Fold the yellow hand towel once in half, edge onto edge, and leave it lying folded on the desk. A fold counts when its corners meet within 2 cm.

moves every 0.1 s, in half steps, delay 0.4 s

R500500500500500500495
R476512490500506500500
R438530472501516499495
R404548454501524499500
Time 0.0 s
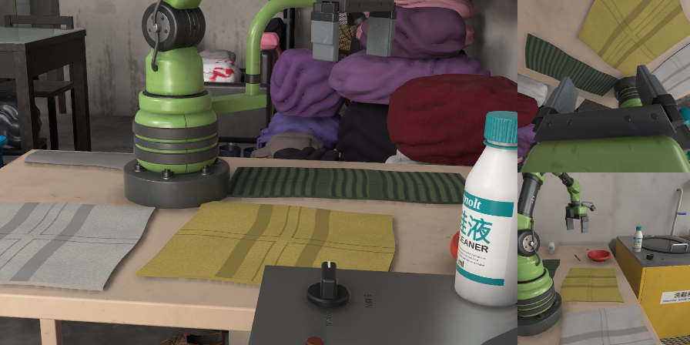C517 R531527480500600500423500436094

R383558444500530497494
R376564443500534497500
R376568443500536497493
R377572444501538499500
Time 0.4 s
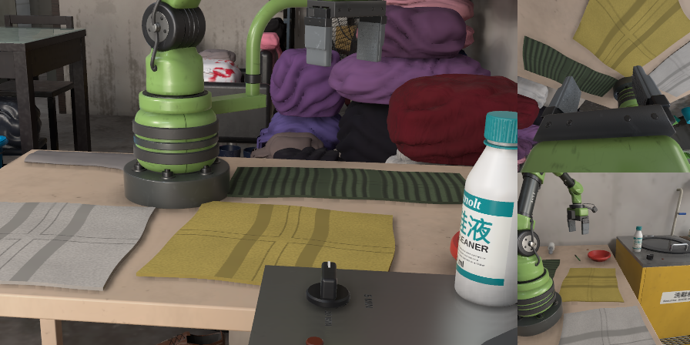C517 R527530478501600500421500439084

R379578446501540499492
R381582446501542499500
R383586447500546497492
R388592450500548497500
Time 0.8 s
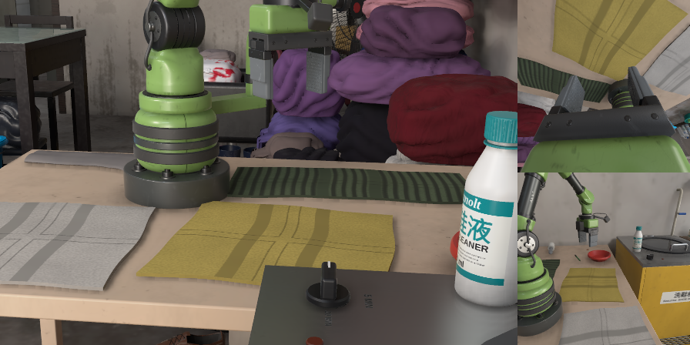C517 R508540469503600500411503454071

R396596452500550497492
R407600457501552499500
R420602462501552499495
R432604469500548500500
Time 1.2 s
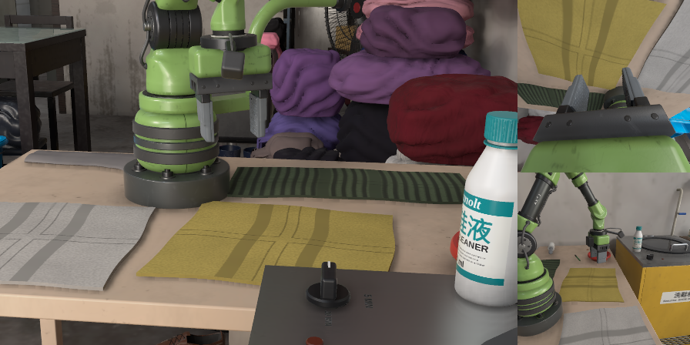C517 R489553460505600501403505476055

R446606474499540499500
R460600483499530499500
R476586490
R487562496
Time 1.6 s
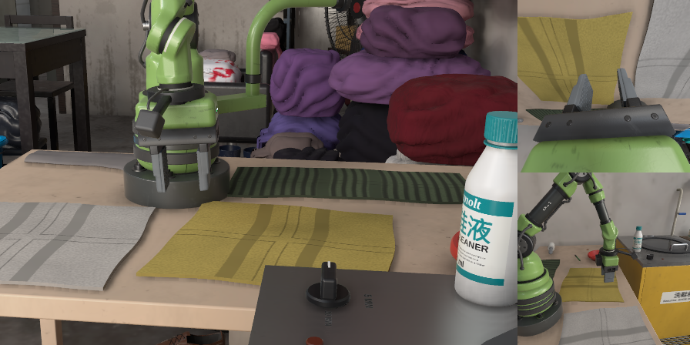C517 R474570453507600500400507506042

R494536497
hold
hold
R500502500
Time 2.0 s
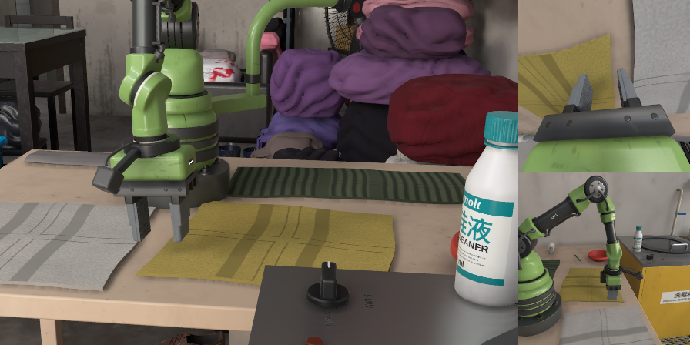C517 R469583451508600499402508519042

hold
hold
hold
R500504500
R499508499501500501500
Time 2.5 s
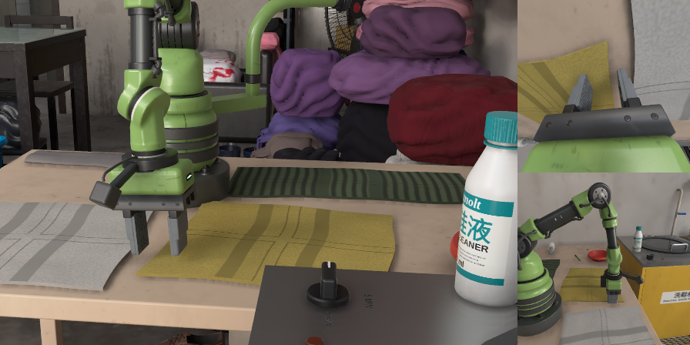C517 R469586451507600498402508519042

R499514499
R500518500
R500516500
R500514500
R500510500
R500510500
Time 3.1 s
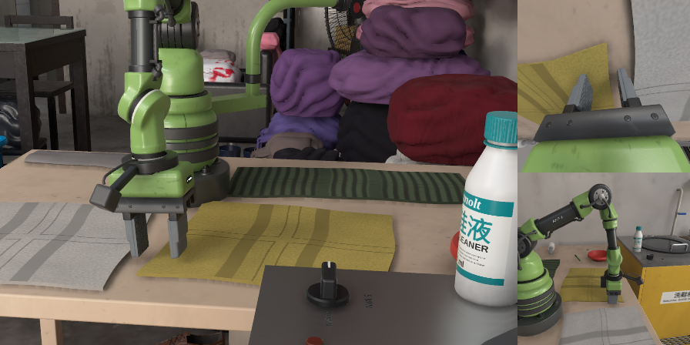C517 R469588451507600499402507519042

R500508500
R500506500500500500492
R503504500
R507504499500500497483
